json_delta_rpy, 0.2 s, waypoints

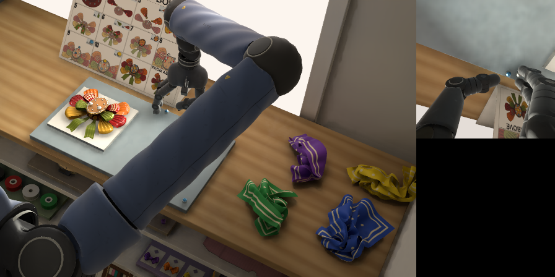R 812 -121 45, 0 0 -100, -32 95 0, 40, tips 0 16 157, 15 79 178, -15 78 178. Camera -436 -730 1416, 63 27 -73, 47 -88 8

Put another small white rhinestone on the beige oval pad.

{"arm": {"position": {"x": -0.4, "y": 0.0, "z": -2.7}, "thumb": {"thumb_x": 0.0, "thumb_y": 0.1, "thumb_z": 0.0}, "index": {"index_x": 0.0, "index_y": -0.3, "index_z": 0.1}, "middle": {"middle_x": 0.0, "middle_y": -0.1, "middle_z": -0.1}}}
